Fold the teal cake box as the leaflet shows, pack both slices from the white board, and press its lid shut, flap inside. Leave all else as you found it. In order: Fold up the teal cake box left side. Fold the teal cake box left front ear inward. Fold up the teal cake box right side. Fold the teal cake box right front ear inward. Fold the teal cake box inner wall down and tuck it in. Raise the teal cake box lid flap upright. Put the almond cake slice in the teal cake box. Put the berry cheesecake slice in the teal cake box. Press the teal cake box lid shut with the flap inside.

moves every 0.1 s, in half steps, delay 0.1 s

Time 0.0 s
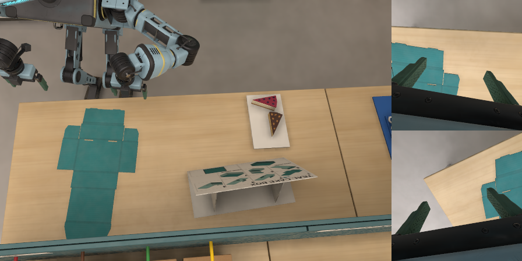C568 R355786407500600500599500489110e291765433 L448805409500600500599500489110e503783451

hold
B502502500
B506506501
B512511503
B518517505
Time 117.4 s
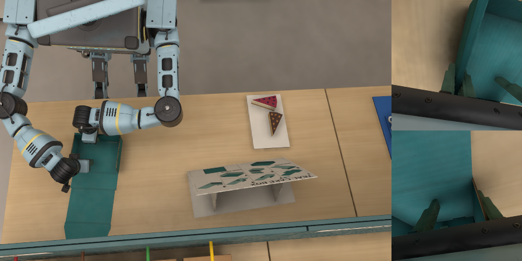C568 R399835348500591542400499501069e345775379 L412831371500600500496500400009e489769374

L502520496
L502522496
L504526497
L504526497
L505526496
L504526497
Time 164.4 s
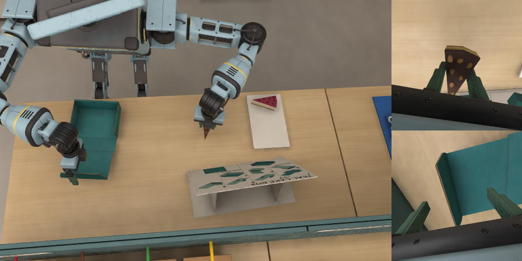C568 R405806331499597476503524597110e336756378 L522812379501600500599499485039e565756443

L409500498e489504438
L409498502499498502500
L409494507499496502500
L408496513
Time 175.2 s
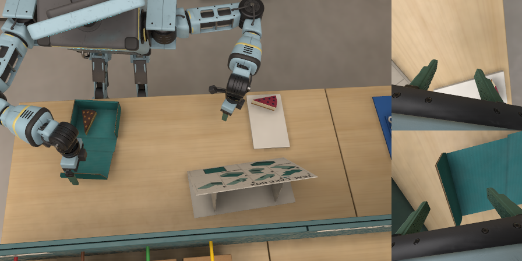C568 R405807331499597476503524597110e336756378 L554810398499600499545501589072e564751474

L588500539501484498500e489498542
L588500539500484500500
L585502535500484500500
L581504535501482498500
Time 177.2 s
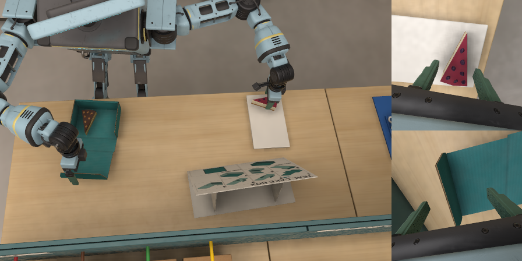C568 R405806331499597476503524597110e336756378 L595824416500600499506501600066e561750483

L496534500e503512495
L496532500500500500497
L497526501500498500500
L497518501500498500497
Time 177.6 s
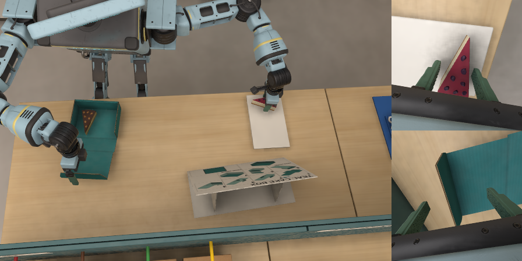C568 R406806331499597476503524597110e336756378 L594831416500600500505500600060e562752482

L497510501
hold
hold
hold
L500500500500500500497
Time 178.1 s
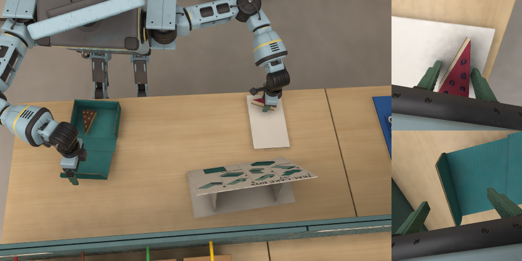C568 R405807331499597476503524597110e336756378 L594832416500600500505500600057e562752482

L500500500500500500496
hold
L500500500500500500497
hold
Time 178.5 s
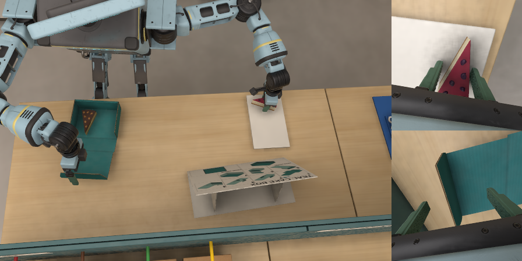C568 R405807331499597476503524597110e336756378 L594832416500600500505500600050e562752482

L500500500500500500497
hold
L500500500500500500497
hold
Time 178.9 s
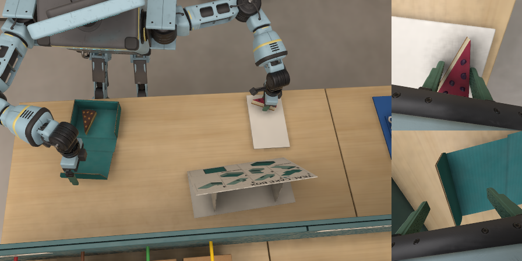C568 R405806331499597476503524597110e336756378 L594832416500600500505500600044e562752482

L500500500500500500497
hold
L500500500500500500497
hold
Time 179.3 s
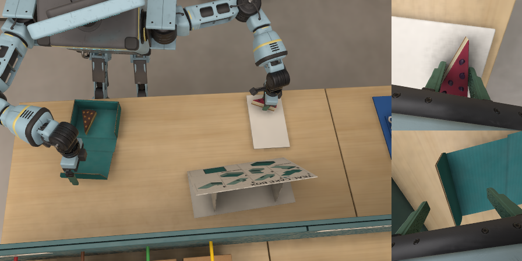C568 R405806331499597476503524597110e336756378 L594832416500600500505500600040e562752482

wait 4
L500500500500500500497
L500500500500500500496
L500500500500500500509
L500500500500500500497
L500500500500500500496
L500500500500500500509
L500500500500500500509
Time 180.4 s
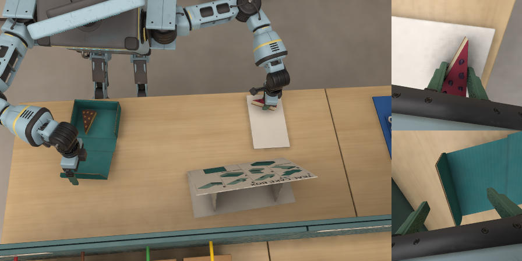C568 R405807331499597476503524597110e336756378 L594832416500600500505500600037e562752482

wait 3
L500498500
hold
L500496500
L500492500
L500490500
L498488499
L497486501
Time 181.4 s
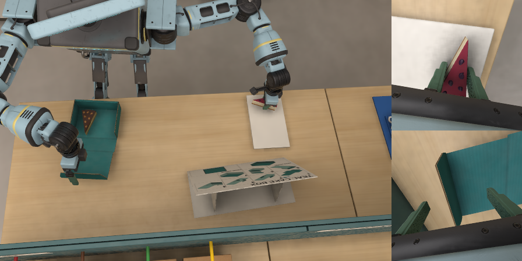C568 R405806331499597476503524597110e336756378 L594831416500600500505500600037e562751482

L500482500
L501482498
L501490498
hold
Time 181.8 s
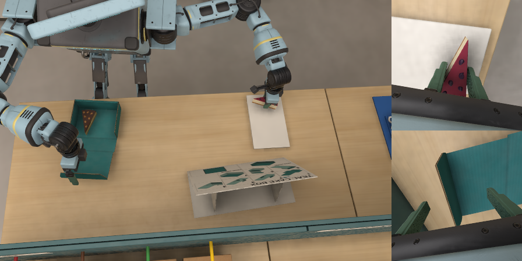C568 R405806331499597476503524597110e336756378 L593827416500600500505500600037e561751483

hold
L488494494501504498500
L472486485501510498500
L455478474500514500500
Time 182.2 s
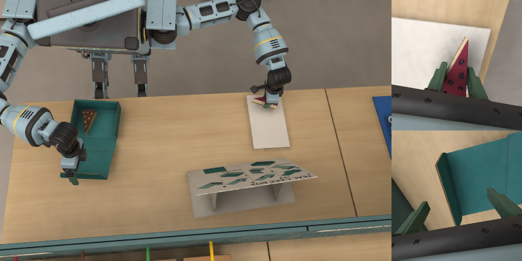C568 R406806331499597476503524597110e336756378 L592826415500600500507500600037e561750483

L444476469500518500500
L437478469500520500500e501504498
L436480471500520500500
L436482471500518500500
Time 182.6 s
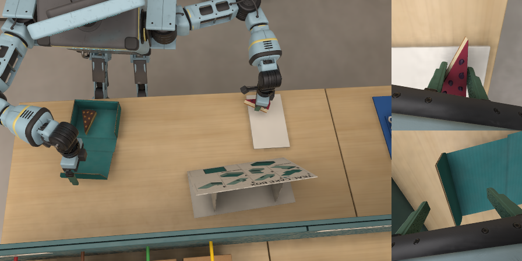C568 R405807331499597476503524597110e336756378 L579822409501600500521500598037e562751482

L437486469500516500500
L435488469499516502500
L433488468499516502500
L431490468500516500500e508510468
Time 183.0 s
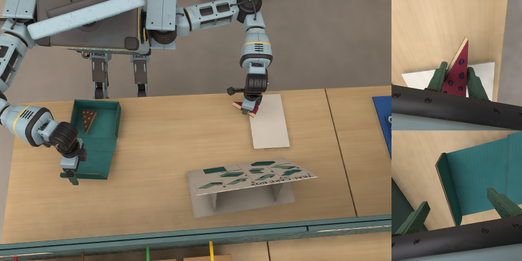C568 R405807331499597476503524597110e336756378 L565819402500600500533500594037e563750478

L429494468502516501500
L432496467500514500500
L433496468500514500500
L433494469500516500500
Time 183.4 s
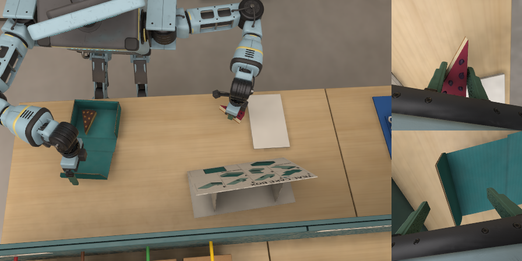C568 R405806331499597476503524597110e336756378 L550817395501600500544500590037e565752469

L432490471499516502500
L431490473499514502500
L432492474500514500500
L433494477500516500500
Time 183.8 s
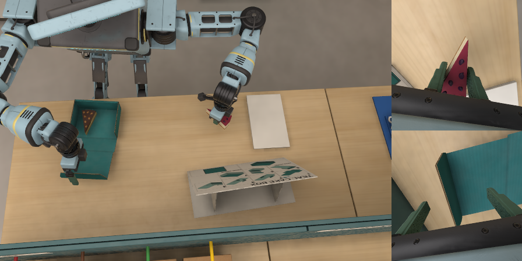C568 R405806331499597476503524597110e336756378 L535815389500600500553500584037e566754458

L430494479500516500500
L426492482500516500500
L425492484500516500500
L423494487500520500500
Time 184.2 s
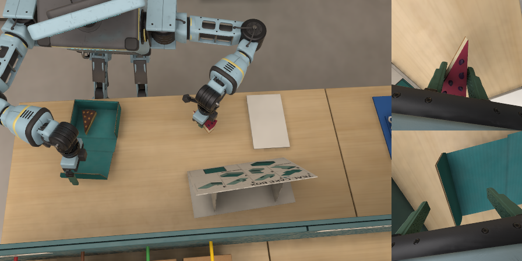C568 R405807331499597476503524597110e336756378 L520814385501600500563500577037e565757445

L424498490502522501500e489504434
L425496492501524503500
L425492492499524502500
L426494495500524500500
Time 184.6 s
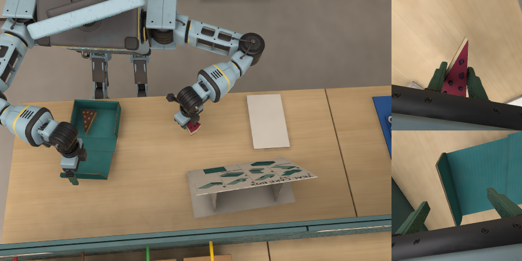C568 R405806331499597476503524597110e336756378 L503813382500600500576500565037e561758430

L426494495500524500500
L425494497500524500500
L425494501500524500500e464502430
L425496501500524500500e460498430
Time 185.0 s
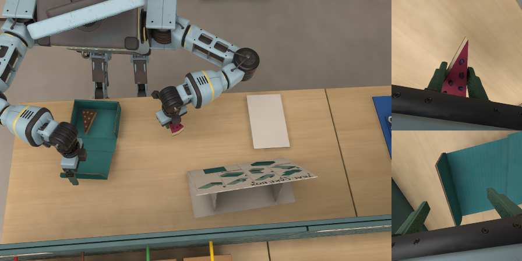C568 R405807331499597476503524597110e336756378 L487812382500600500586500551037e554760414

L427498502500522500500
L428498503499522502500
L428496503499524502500
L426496504500524500500
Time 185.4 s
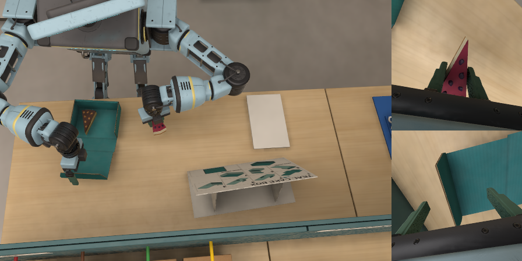C568 R405806331499597476503524597110e336756378 L471811382500600500594500535037e544761400

L425496506500522500500
L424498508500516500500e433500443
L423500509500512500500e431498446
L424502508500512500500e428502451
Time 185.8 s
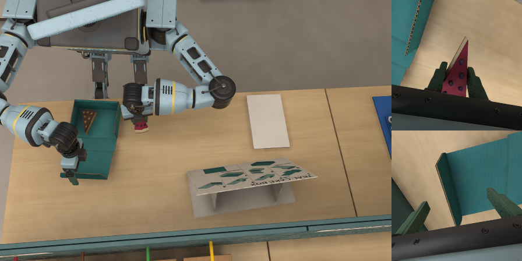C568 R405807331499597476503524597110e336756378 L454811384501600500598499521037e529761387

L424502503499512502500e423504458
L424502503501512503500e425504463
L425502506500510500500e425500466
L427500507500510500500
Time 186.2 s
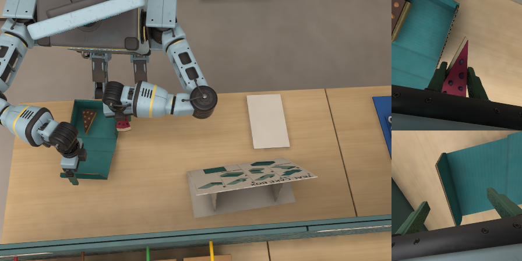C568 R405807331499597476503524597110e336756378 L438812385500600500599500512037e512762379

L427500507499512502500
L429504506499518502500
L439508504500520500500
L464518504500514500500
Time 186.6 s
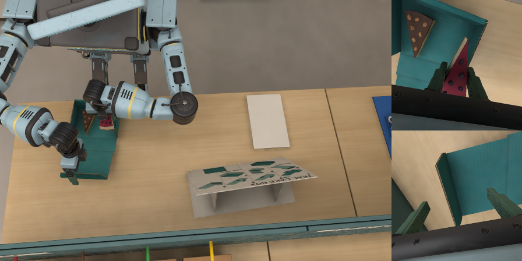C568 R405807331499597476503524597110e336756378 L422812387500600500600500501037e496763374

L487526502
L499518502
hold
hold
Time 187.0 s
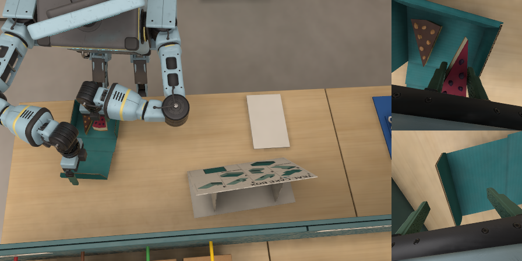C568 R406807331499597476503524597110e336756378 L419816387500600500600500497037e495765374

hold
L500508500
L498518499
L498530499
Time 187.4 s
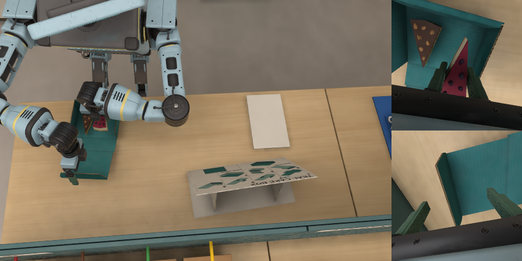C568 R405806331499597476503524597110e336756378 L419818387500600500600500497037e495766374

L496536498
L496540498
L498538499
L498536499e501514503
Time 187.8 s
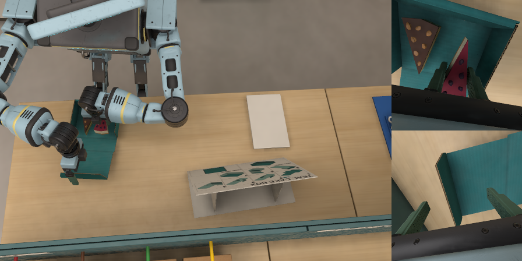C568 R405807331499597476503524597110e336756378 L418827387500600500600500497037e494771375

L498536499e496512503
L498530499
L500522500
L500510500
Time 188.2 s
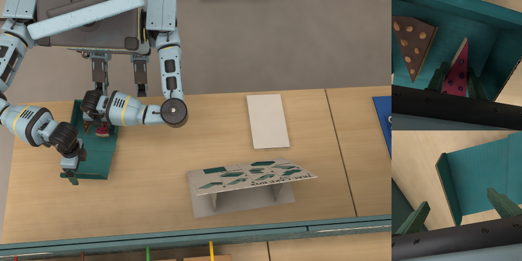C568 R405807331499597476503524597110e336756378 L418833387500600500600500497037e494774376

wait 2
L500500500
L501502503
L502502505
L501502503
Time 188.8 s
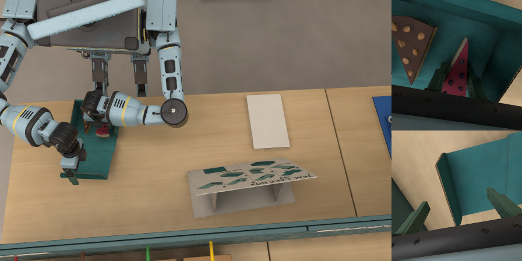C568 R405807331499597476503524597110e336756378 L418834387500600500600500497037e494774376

L499502502
L499502502
L500502500
L500502500
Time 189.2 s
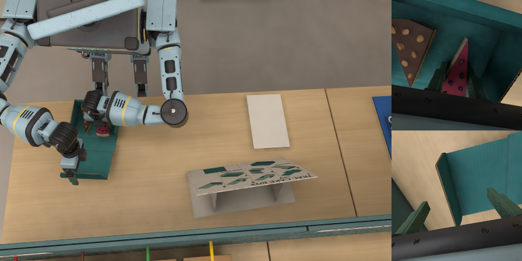C568 R405806331499597476503524597110e336756378 L418834387500600500600500497037e494775376

L500500500
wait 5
L500500500502500501519
hold
hold
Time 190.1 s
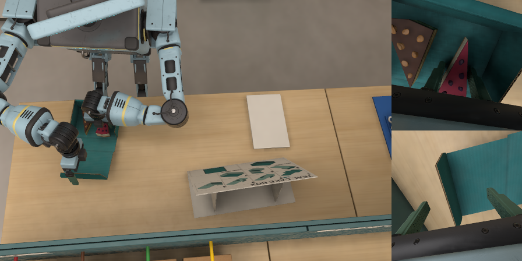C568 R405807331499597476503524597110e336756378 L418834387500600500600500497056e494775376

hold
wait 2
R501508503503500499486 L499482502
R502516505504500500500 L499462502
R501524507509500500500 L500442500
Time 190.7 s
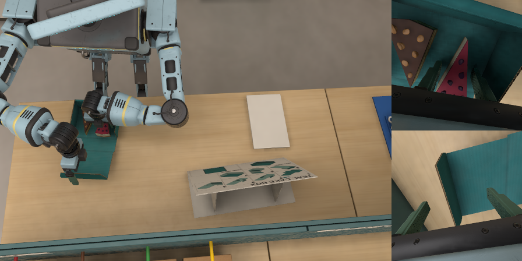C568 R406808332500597477503523597102e337757378 L418832388500600500600500497056e494773376

R501530507512500499500 L503430504498502499500
R501534507512500499500 L500428518494502499500
R500536509512500499500 L497438537489500499500
R500534509512500499500 L497462553485500499500e472468492
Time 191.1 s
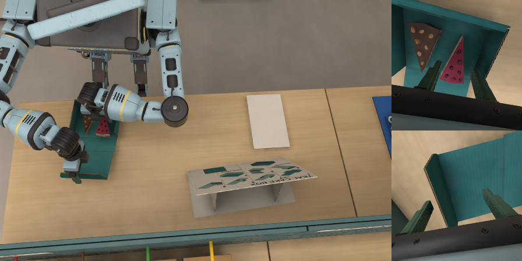C568 R406814333500599485503515599096e338761378 L418817390500600497600500496056e492765374

R500532509512500499500 L499484563484500501500
R501534512512500499500 L500496570484500501500
R501534512512500499500 L500502570484500501500
R503526508509500500500 L500514556487500500500
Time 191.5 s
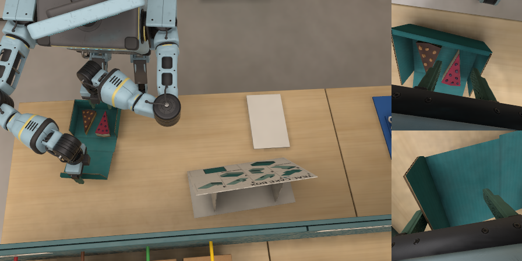C568 R406822336500600494503506600096e339765378 L418814404499599485600500496056e483762373

R502518505506500501500 L498524538493500501500
R501510503 L500518518497500501500
R500504500 L500506504
hold
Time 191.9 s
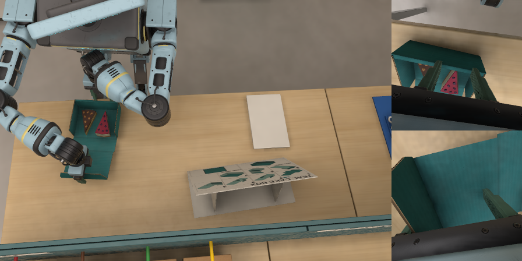C568 R406825337500600498503502600096e340767378 L418817411499598479600500497056e478764373

hold
L500502500
L500510500
L499520497
L499520497
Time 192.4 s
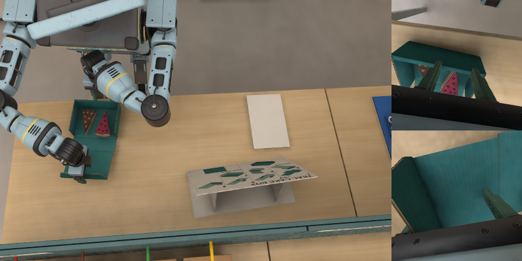C568 R406825337500600498503502600096e340767378 L418819411499598479600500496056e478766374

L500518500
hold
L500514500
hold
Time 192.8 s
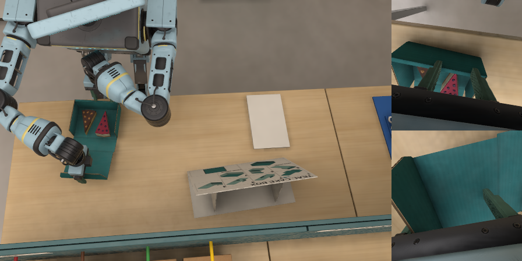C568 R406825337500600498503502600096e340767378 L418819411499598478600500496056e478766374

hold
R500500504
R501500512
R499500511
R499500506
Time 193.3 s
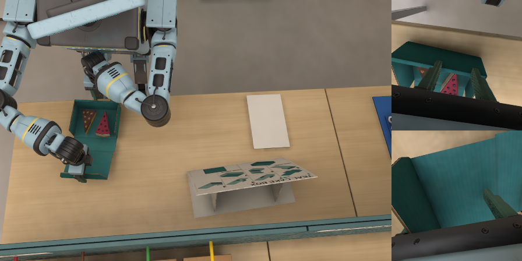C568 R406825338500600497503503600097e339767378 L418819411499598478600500496056e478766374

R498498508 L500512500
R497492510498500499500
R498486512496500500500
R500482513491500500500e487482500
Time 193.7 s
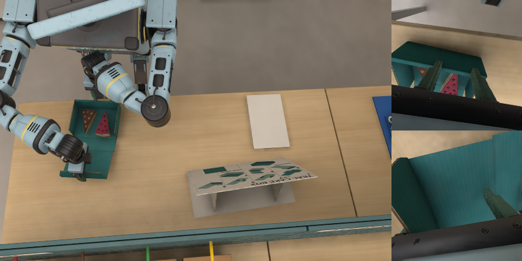C568 R406823339500600495504505600098e338766378 L418819411499598479600500496056e478766374

R501478516488500501500
R499476520488500501500
R500474522488500501500
R500476525488500501500
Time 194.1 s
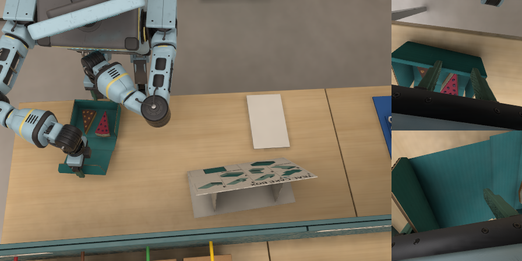C568 R406818342500599485504515599098e334762379 L418819411499598479600500496056e478766374

R500476527488500501500
R500478530488498501500
R500480530490498502500
R502482530490500502500
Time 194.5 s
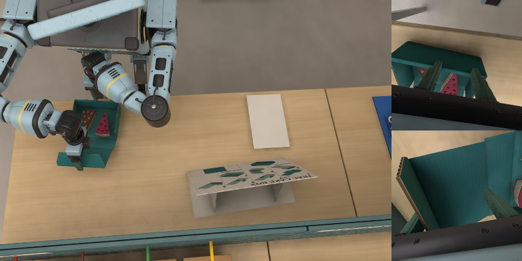C568 R406811346500597474503526597098e331759379 L418819411499598479600500496056e478766374

R501482532490500502500
R501480532493500501500
R500480534497500501500
R499480536500498500500
